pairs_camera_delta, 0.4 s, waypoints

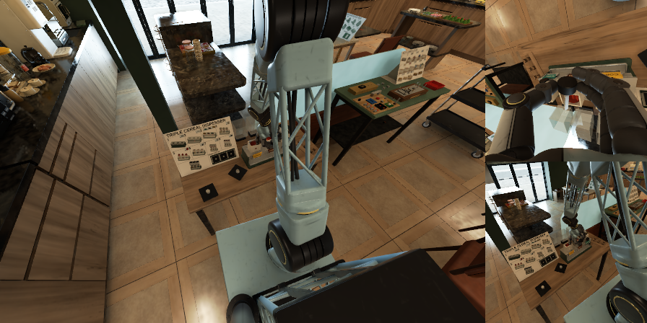R 180 -122 945, 38 41 83, -91 33 25, 33, tips 0 -27 176, 30 18 176, 0 30 179, -30 95 176. Base. Camera 938, 0 -60 -80

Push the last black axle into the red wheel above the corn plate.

position x=-36 y=+35 z=+2 rotation rx=+0.2 ry=-0.8 rz=-10.2 grip=-14 thumb thumb_x=+0 thumb_y=+3 thumb_z=+0 index index_x=+0 index_y=+2 index_z=+1 middle middle_x=+0 middle_y=-10 middle_z=-2 ring ring_x=+0 ring_y=+8 ring_z=-4 | base forward=+0 left=+0 turn_left=+0.0
